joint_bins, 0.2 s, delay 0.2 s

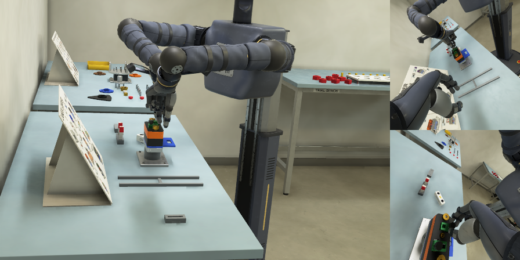R joints 97 4 -105 88 119 -106 -142, 397 -18 1020, 1 0 -100, -70 -71 -1, 9, tips 15 34 124, 24 60 125, 7 57 125, -10 42 56, -22 42 51. L joints 100 42 -105 56 138 -92 -98, 582 291 1088, 0 0 -100, 34 94 0, 26, tips 14 -26 124, 24 -67 125, 6 -67 125, -10 -40 66, -22 -39 60. Torso joints 755. Base. Camera 1465 1550 1490, -60 -76 -27, -79 60 8

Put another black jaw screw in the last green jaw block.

128 128 128 128 128 128 128 0 128 128 128 128 128 128 128 128 128 128 128 128 128 128 128 128 128 128 128 128 128 128 70 128 128 128 128 128 128 128 128 128 128 128 128 128 128 128 128 128 128 128
